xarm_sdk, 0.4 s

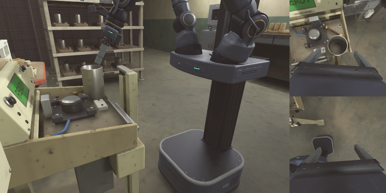R 400 -385 1149, 0 0 -100, 0 -100 0, 110. L 639 6 949, 44 -14 -88, -31 -95 0, 110. Camera 811 698 1074, -44 -81 -38, -88 47 1
right.set_servo_cartesian([399.6, -385.4, 1149.4, -180.0, 0.1, 0.0])
right.set_gripper_position(850)
left.set_servo_cartesian([639.2, 6.1, 948.6, 179.9, -27.8, -18.0])
left.set_gripper_position(850)

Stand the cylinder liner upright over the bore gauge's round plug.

right.set_servo_cartesian([399.8, -385.5, 1149.3, -180.0, 0.1, 0.0])
left.set_servo_cartesian([652.8, 2.9, 922.4, 180.0, -27.8, -18.0])
